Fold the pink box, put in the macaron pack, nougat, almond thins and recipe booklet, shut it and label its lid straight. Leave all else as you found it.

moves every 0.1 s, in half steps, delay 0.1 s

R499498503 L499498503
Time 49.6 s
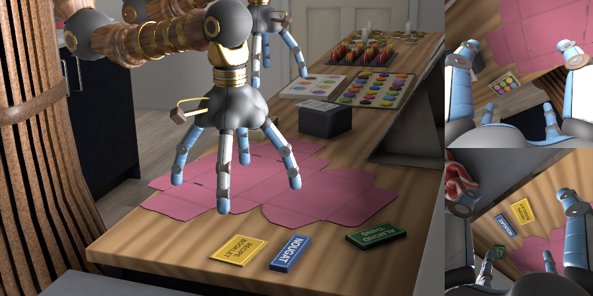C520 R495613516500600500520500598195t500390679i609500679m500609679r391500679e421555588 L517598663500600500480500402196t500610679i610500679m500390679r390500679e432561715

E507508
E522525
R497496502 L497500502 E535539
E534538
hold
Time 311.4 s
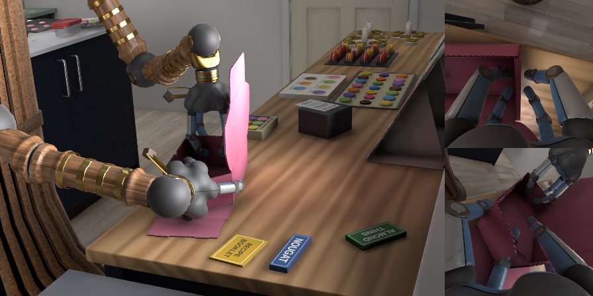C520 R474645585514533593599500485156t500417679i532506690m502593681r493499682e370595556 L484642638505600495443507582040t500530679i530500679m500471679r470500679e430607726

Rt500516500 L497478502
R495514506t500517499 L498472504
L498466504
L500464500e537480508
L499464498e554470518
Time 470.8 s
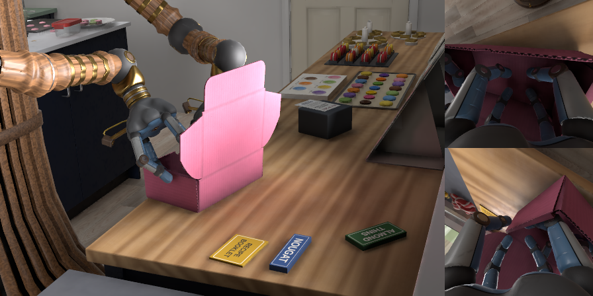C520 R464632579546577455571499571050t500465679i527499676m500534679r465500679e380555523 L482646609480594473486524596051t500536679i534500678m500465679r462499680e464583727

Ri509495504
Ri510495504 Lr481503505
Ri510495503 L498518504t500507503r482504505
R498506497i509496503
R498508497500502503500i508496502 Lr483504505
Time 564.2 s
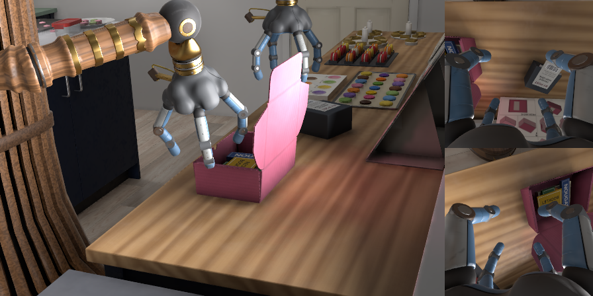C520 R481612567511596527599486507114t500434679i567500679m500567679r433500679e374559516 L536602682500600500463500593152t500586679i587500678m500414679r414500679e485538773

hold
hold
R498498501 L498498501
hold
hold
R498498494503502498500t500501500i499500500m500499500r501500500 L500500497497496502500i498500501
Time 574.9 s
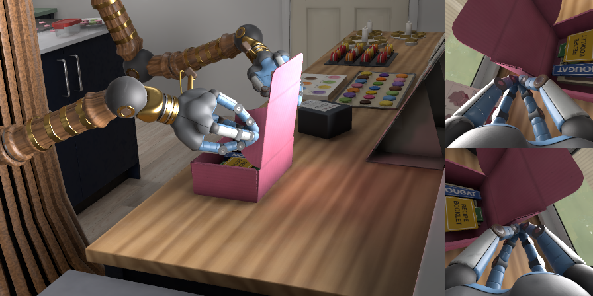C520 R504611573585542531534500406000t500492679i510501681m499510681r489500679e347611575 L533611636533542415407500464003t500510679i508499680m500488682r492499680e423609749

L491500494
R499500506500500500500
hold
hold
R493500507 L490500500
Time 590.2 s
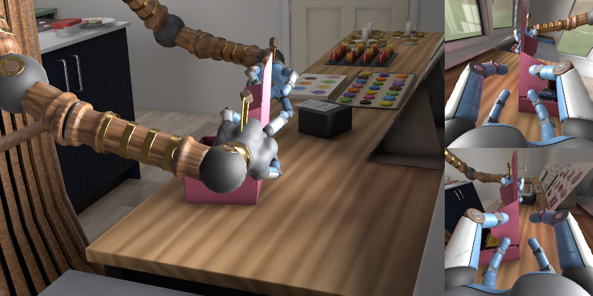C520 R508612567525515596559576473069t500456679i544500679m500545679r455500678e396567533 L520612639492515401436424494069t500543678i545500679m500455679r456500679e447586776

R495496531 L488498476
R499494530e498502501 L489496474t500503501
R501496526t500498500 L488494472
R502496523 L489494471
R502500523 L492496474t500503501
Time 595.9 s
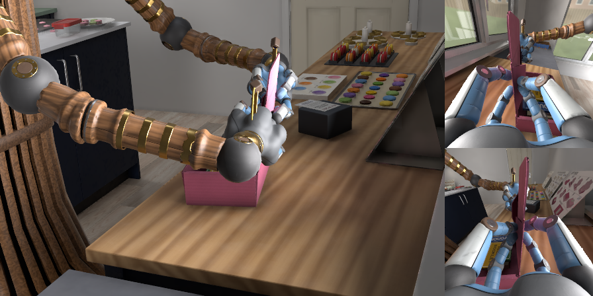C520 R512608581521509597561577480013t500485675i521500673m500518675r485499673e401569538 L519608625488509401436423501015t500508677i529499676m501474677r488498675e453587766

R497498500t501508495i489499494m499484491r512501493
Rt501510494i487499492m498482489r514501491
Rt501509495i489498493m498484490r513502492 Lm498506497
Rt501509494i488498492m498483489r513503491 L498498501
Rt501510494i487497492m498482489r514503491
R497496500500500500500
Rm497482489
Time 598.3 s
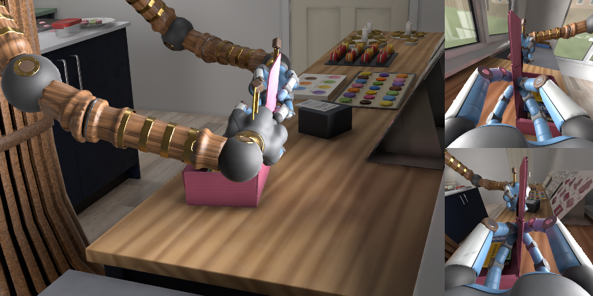C520 R513608580521509597561577480010t500486674i518500671m501516674r487497673e402568538 L520608622488509401436423501010t500506676i525499674m500477675r489497675e454587764

Lt500483489r524504484
Li484502491
Lm497520489
Ri484491488m494484490r514507491
Li484503491
hold
Lt500483488m496520489
Rt501509495m493485491
R496498508499502496500 L496500498498500497500
R493496507498502494500 L496500501498502494500m496519490
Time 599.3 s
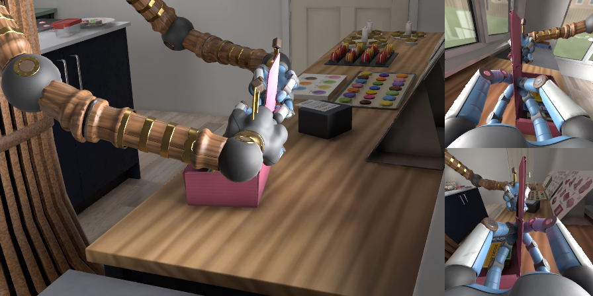C520 R513608580521509597561576480010t500486674i518500671m501516674r487497672e402568538 L520608622487509401435424501008t500505676i521498673m501478675r489496675e454587764

R490498510498504490500 L496500501498502490500
R488498511499506484500e477514494 L494500502496504483500
R485498513498506480500 L492500503495506479500t500482487
R484498516496506476500 L492500503495506479500t500483488m496518490r524503483
R483500517494506477500 L492500503495504479500
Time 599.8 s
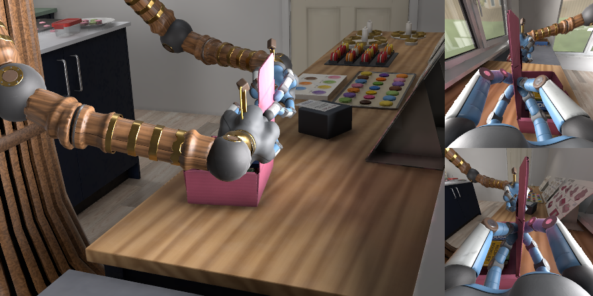C520 R510608581526509596570567475010t500486674i518500671m501516674r487497673e394572535 L519609624484508402426433506007t500505676i521497673m500479675r489497675e453588763

R484500516495508479500i483490487m493485491r514509490 L493502505495504479500
R487500516497506482500 L493502505495504482500
R490500514498504487500 L493502505495504486500i484504490
R494500509499502491500 L496500501497502492500
R497498507 Lm496517491
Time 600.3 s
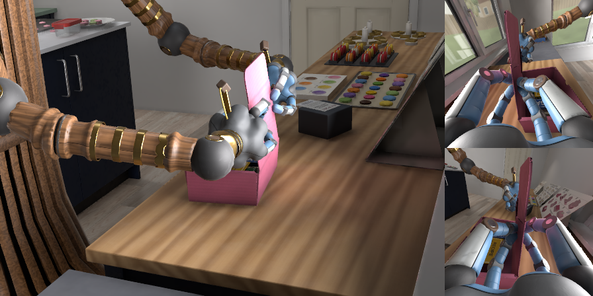C520 R507609584532508594578554469010t500486674i518501671m500516674r486497672e385578536 L518609626481507402417446512007t500505676i522497673m500479675r489497675e451590761

hold
Rt501508495i484489488r515510490
hold
Li483505490
hold
Rr515511490
L496500498
R496498508498502494500 L496502498497500495500i483505489m496516491
R492500510498504490500 L494504499496502491500
R489502515497506485500 L494504502495504486500
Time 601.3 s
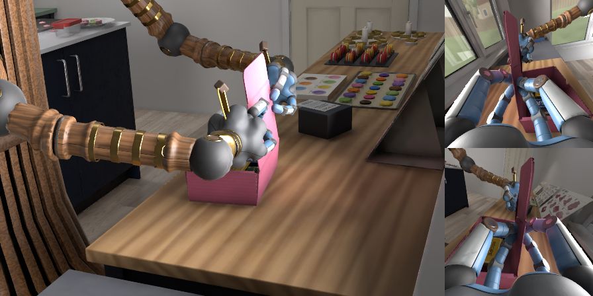C520 R507609584533508594579552468010t500486674i518501671m500516674r486497672e384579536 L518609626481507402415448513007t500506676i522497673m500479675r489498675e451591761

R488504518496506481500r516512490 L496506505495504482500e505502489
R487504519495506479500 L496508505493504480500m496515492
R487506519493506480500e472524510 L499508506493504480500
R489506515495506482500 L498506504493504483500
R492506513497504485500r516513489 L497506502494504487500
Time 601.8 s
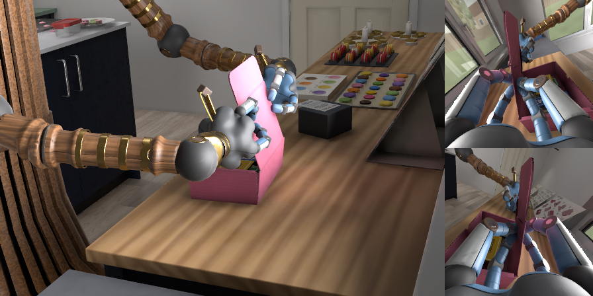C520 R504610587538507592585537462010t500486674i518501671m500516674r486497672e376585538 L517611628477505403409464519007t500506676i521497673m500479675r489497675e451592759

R495502511 L496504501497502492500m495515492
hold
hold
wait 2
R497502510498502494500m493485491r516514489 L498500501498500497500
R492502510498504490500 L498502504496502491500i482505488
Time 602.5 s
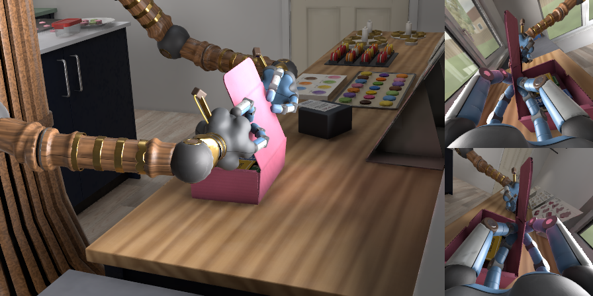C520 R504611587540507592586533460010t500486674i518501671m500516674r487497672e374587539 L517611628476505403408468522007t500506676i521497673m500479675r489498675e451592758

R489504512495506486500 L496504505492504486500
R488506514495506482500 L497506507493504483500
R489510515492506479500 L497508507492504481500
R489512515491506477500e482520523 L499510506491504480500e509498484
R490510514493506480500t500507496r516515489 L498508504492506481500
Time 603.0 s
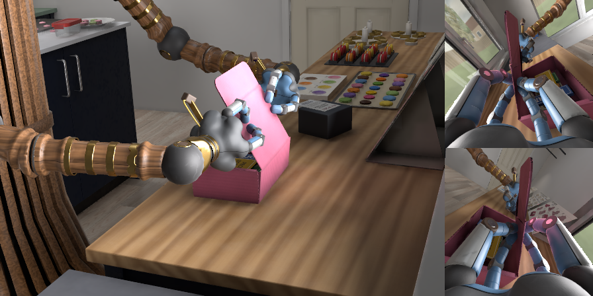C520 R502612590544506590588519456010t500486674i518501671m500516674r487497672e368592544 L517613630473503404405482526007t500505676i521497672m500479675r489497675e451593756

R494508512495504486500 L498506504492504486500
R496504508497502492500 Li483506489m495514493
R497500507499502496500 L497498500498500497500
hold
Ri485489489r517516488
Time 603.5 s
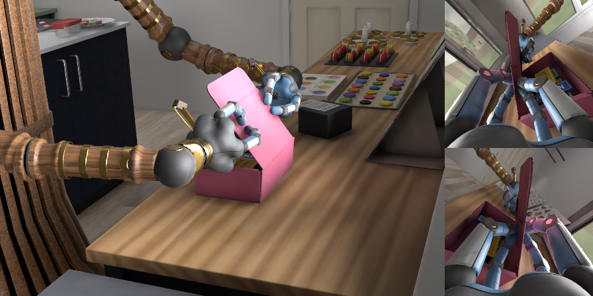C520 R500614591548504588588507452010t500486674i518501671m500516674r487497672e365595547 L517615631470502405405493530007t500505676i521497672m500479675r489497675e452593755

hold
hold
L496498501502504499500t500491495i491503495m497507497r513501493
L495498503506510498500t500499500i499500500m500501500r501500500
L497500507511518495500t500501500i501500500m500499500r499500500
L500500507514522492500t500502500i502500500m500498500r498501500
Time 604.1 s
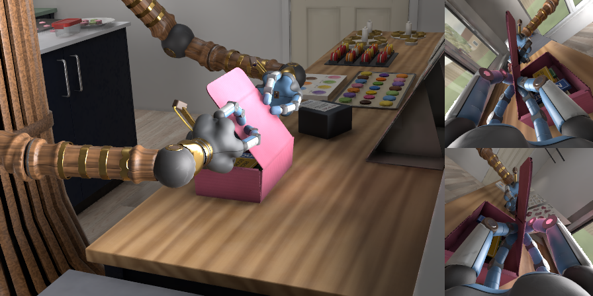C520 R500614592548504588588507452010t500486674i518501671m500516674r486497672e365595547 L517615632465506407406493535009t500506677i522496673m501478676r488497676e455591755

R498498501 L503496505519526492500t500502499i502501499r498501499
Rr517517488 L503494505520528491500t500502499i502501499m498498500r498500499
L506492505520530491500t500515500i512503502m497489501r490501501e577432468
L508492504521530492500t500522500i520505504m497483501r484502502
Rt500506497m492484490r517517487 L507490500521528492500t500525500i522505505m498482502r482502503
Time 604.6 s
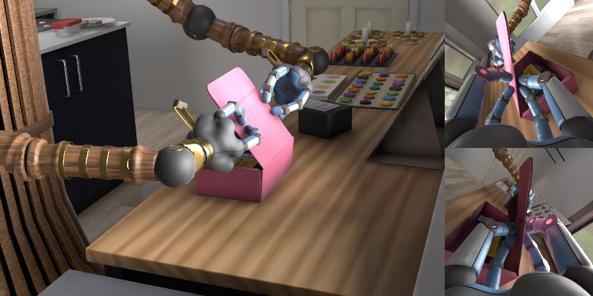C520 R500614592547504588588507452010t500486674i518501671m500516674r487497673e365595547 L518615634443525422418492557027t500517677i531497674m500471677r481498676e473576750

L506490498520528491500t500511501i512502504m500492502r485502502
L509488496520530491500t500501501i502500502m501501501r490501501
L513486494520530491500i496499501m501505501r499500501
L516478491519528492500t500497501i494500500m500506500r504500500e550430418
Rr518517487 L518470490516524491500i495500500m500505500
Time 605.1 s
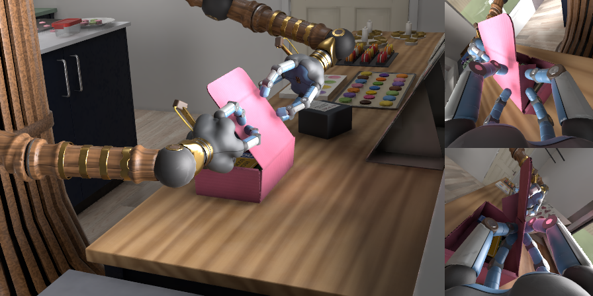C520 R500614592547504588588507452010t500486675i518501671m500516674r487497672e365595547 L520613634427543446436485575050t500532678i544500679m500462679r464501679e489559735

L514470492514520492500i498500500m500502500r501499499
L507474493513516494500i494500500m500505500
L501484494i490500500
L497494500502502499500t500494497i492500497m500508497r509500497
Li496500497m500505497
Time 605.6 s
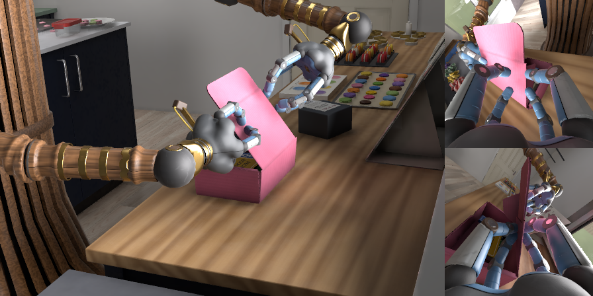C520 R500614591548504588587507452010t500486675i518501671m500516674r487497672e364596547 L524607632423551462446480582043t500531679i535500679m500468679r466500678e496547721

hold
Rm492485491r517517487 Lr503500499
hold
Rr518517487
Rm491485491
L497498500
L503488498501502494500t500504500i504500501m500494501r494500501
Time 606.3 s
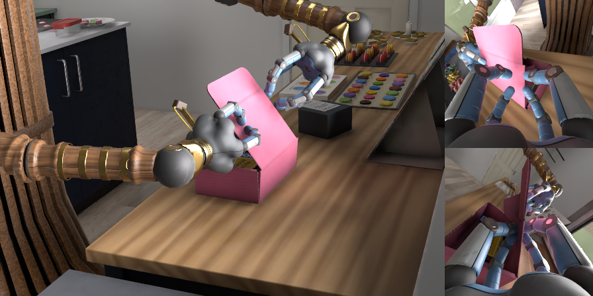C520 R500614591548504588587507452010t500486675i518501671m500516674r487497672e364596547 L524607633423551462446480582035t500527677i533500676m500473676r475500676e496547721

Rr517517487 L512474496502504489500t500515502i512500503m500485503r484500503
L514464495506504484500t500521502i516500503m500479503r477500503
Rr518517486 L508462494507506478500t500518501i513500502m500483502r481500502
L499460488507508475500e512454506
Rr518517487 L492460481507508475500t500503500
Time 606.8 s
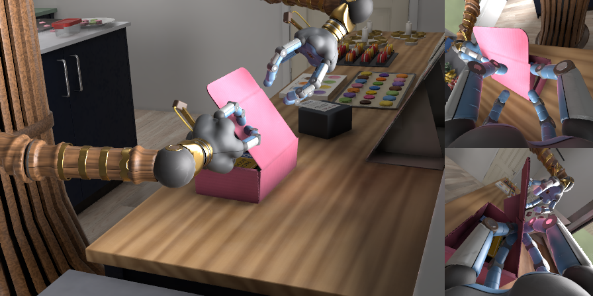C520 R500614591548504588587507452010t500486675i518501671m500516674r487497672e364596547 L527600631430564468448485584076t500548679i548500679m500453679r453500679e498540722

L489462474506508474500
L486466466506508474500
L481470459508508473500
L477474457508508473500e510458476
L477476457506510474500
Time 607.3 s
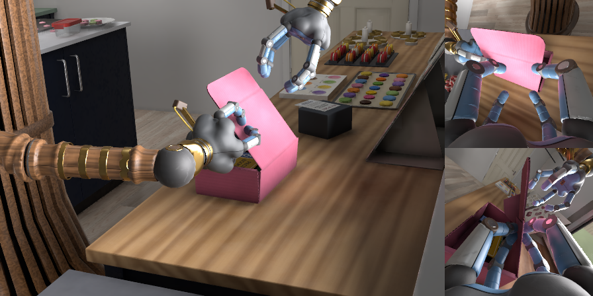C520 R500614592548504588587507452010t500486675i518501671m500516674r487497673e364595547 L524592622447582479452491587080t500550679i549500679m500451679r451500679e501529723

Rm492485491 L478478459506510474500
L475482461508508473500
L475484464508508473500e504460471
L469486466506508474500
L464484469506508474500
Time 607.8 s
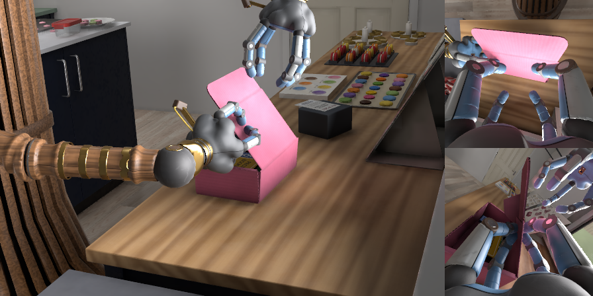C520 R500614592548504588587507452010t500486675i518501671m500516674r487497673e364595547 L519588611468594489458496591080t500550679i549500679m500451679r451500679e503517717

Rr518517486 L458484471506510474500
L453484472507510475500e500462461
L452490473507508475500
L453492475506508477500
L460496482505506482500
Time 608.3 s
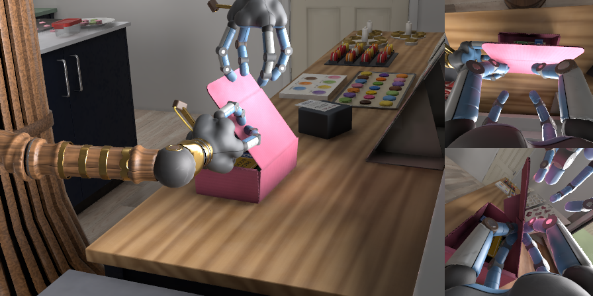C520 R500614592548504588587507452010t500486675i518501671m500516674r487497672e365595547 L507585603492600497465500594080t500550679i549500679m500451679r451500679e503507709

Rr519517486 L470496489504504488500
L485498496
Rr518517486
L498498504500500500500
Rr518517487
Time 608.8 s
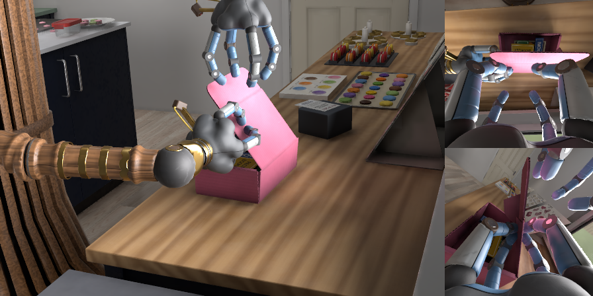C520 R500614591548504588587507452010t500486675i518501671m500516674r487497672e365595547 L503584600500600500468500595080t500550679i549500679m500451679r450500679e503504704

hold
Rr518517486
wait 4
L500498503
hold
hold
L490504507e500500500
L481508511
L482510513499502498500
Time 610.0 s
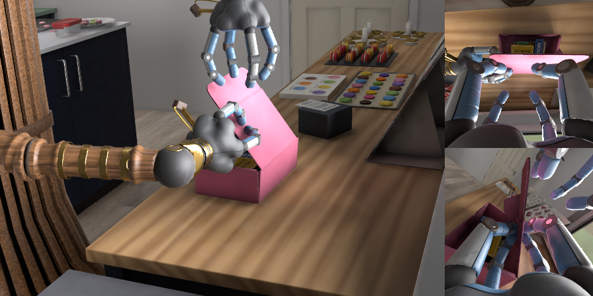C520 R500614591548504588587507452010t500486675i518501671m500516674r486497672e365595547 L502585601500600500468500595080t500550679i549500679m500451679r450500679e503503704

L485510510
R500498503501500502500 L487510509500500500500
R500498503503500505500r518517487 L487510509
R498498504506500508500r519517486 L487512509
R498498504507500510500 L485514510
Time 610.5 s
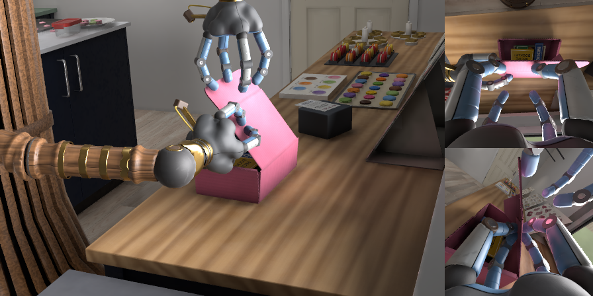C520 R500614592547504588587511452010t500486675i518500671m501516674r487498672e365594547 L498588603500600500469500595079t500549679i549500679m500451679r450500679e503505706

R498496501505500507500r518516486 L484516509499500498500
R497496500502500503500 L484516509498500497500e501504504
R497494500501502502500 L486518508497500495500t500502501
Rm488484490r517513487 L486518508497500492500t500503501
R500494500 L487518506494500492500i501501500
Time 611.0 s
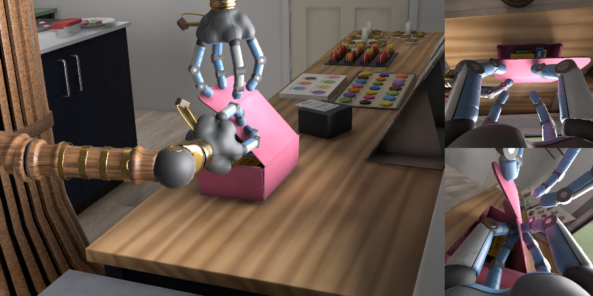C520 R500614592547505588587517453011t500485675i518498671m505516675r488501672e364595547 L494592604503600499469502595078t500548679i549499679m500451679r450500679e503506708

Ri485492490m485483490r515511489 L490516507494500492500
L495512506t500503501i502501501
hold
L497504502499500498500t500504501
Ri485494489m483483489r514509490
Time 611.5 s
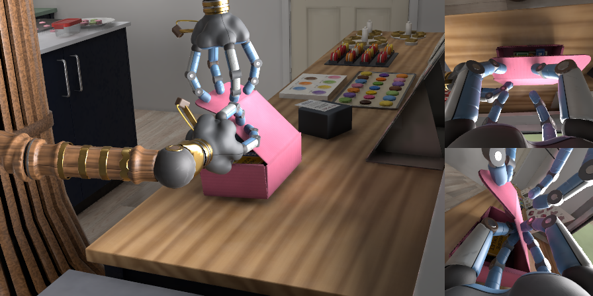C520 R500614591547505588587516453012t500485675i518498671m506516675r489501672e365595547 L493595604507600496469506595079t500549679i549500679m500451679r450500679e503507709

L498502504i503500501
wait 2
R500496503502500503500t501507496r513508491 L499504506499498498500i504500500
R500496503505500507500 L499504506499496498500t500504501
R500498503506502508500 L497506507498496497500
R500498503505502511500t501507496i484495489m482483489r512507492 L496508505497498492500
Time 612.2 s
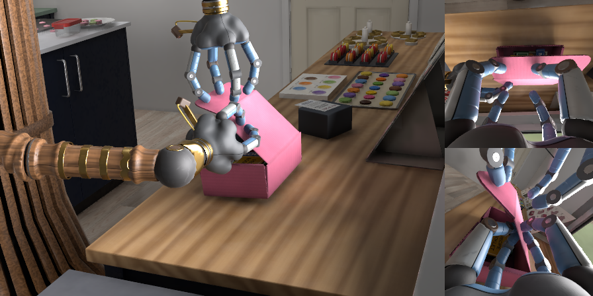C520 R500614592547505588587518453012t500485675i518497671m506516675r489501672e365595546 L493595605508600496467506594079t500549679i550500679m500451679r450500679e503507709

R500496503505500511500t500513491i488503493m494480486r513499490 L496510505495500489500t500505501
R498496501506500508500e509492491 L497510502494500487500
L498510504492500486500
Rt500514492i486502493m492478487r513500492 L500510503492500486500i501499501e501498504
L500508503494500487500
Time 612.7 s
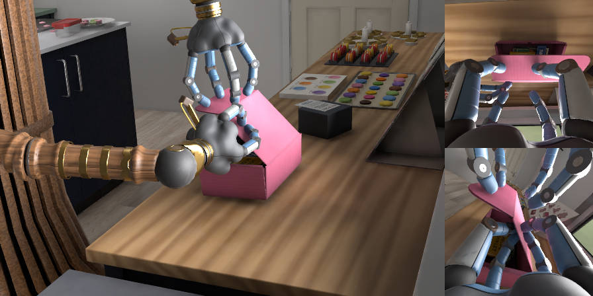C520 R500615591547505588585525454011t500486674i518499671m508516674r491500670e365594545 L493597605517598492468513594080t500550679i551501678m500451679r450500679e503507710

L500506503494500487500
Li500498501
Lt500502501
R498496504
Lt500501501i499498501
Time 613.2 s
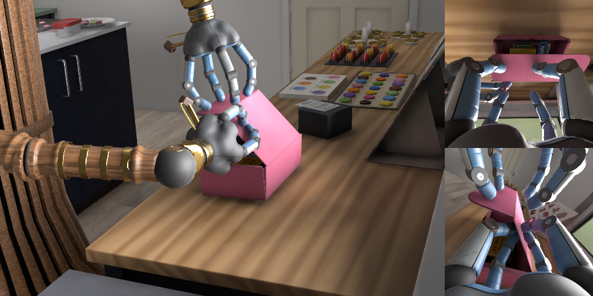C520 R500614591547505588585525453010t500486675i518500672m508516675r491501671e365594545 L493598605524596488469519593082t500552679i551501679m500451679r450500679e503506710

hold
Lt500500501
Lt500499500i499498500
hold
L501502502498500497500
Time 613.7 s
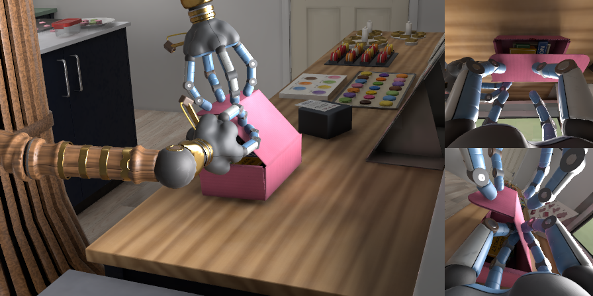C520 R500614591547505588585525453010t500486675i518500672m508516675r491501671e365594545 L493598605524596488469519593081t500551680i550499680m500451679r450500679e503506710

L501504502497500495500
L500506503496500491500t500499499i500500499
L501506502494500487500
L501506502491500484500
L502506503492500481500e499500496
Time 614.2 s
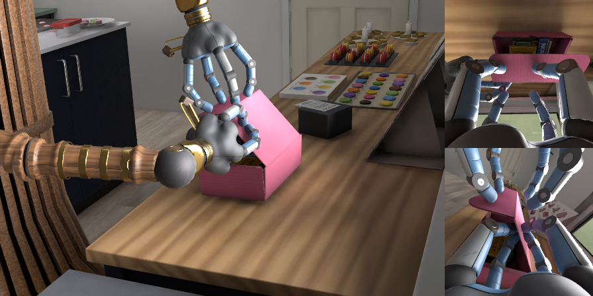C520 R500614591547505588585525453010t500487675i518500672m508516675r491501671e365594545 L493599604530594485471524593081t500551679i550499678m500451679r450500679e504506711

L504506502492500481500t500499500
L503506500491498484500i500500501
L504506502492498486500
L504504502492500486500i499499501
L504504502495500489500
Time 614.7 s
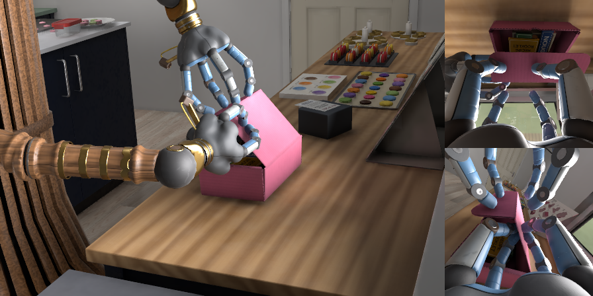C520 R500614591547505588585526453009t500487675i518501672m508516675r491501671e365594545 L494600604543588479475534591080t500550679i551501679m500451679r450500679e503507710

L504502502497498492500i498498501
Ri486499492m492478486r514499491
Li498497501
Li498497500
hold
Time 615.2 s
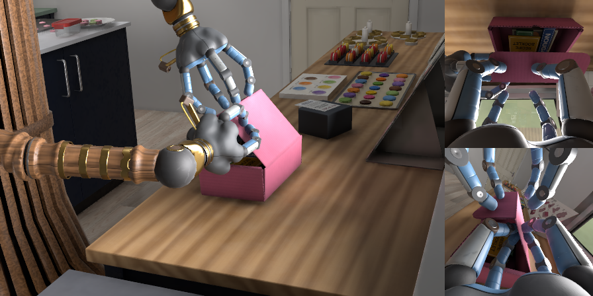C520 R500614591547505588585526453009t500487675i518501672m508516675r491501671e365594545 L494600604546586477476537590080t500550679i550501679m500451679r450500679e503508710

Li498497500
Li498497500
hold
L504500502502500499500i498497500
R496498505500498500500 L503498505504500502500
R496496505498496501500 L502492506506500508500i499497500e500488500
R498496504496494501500i486498492m493478486r514501490 L502488503508500514500
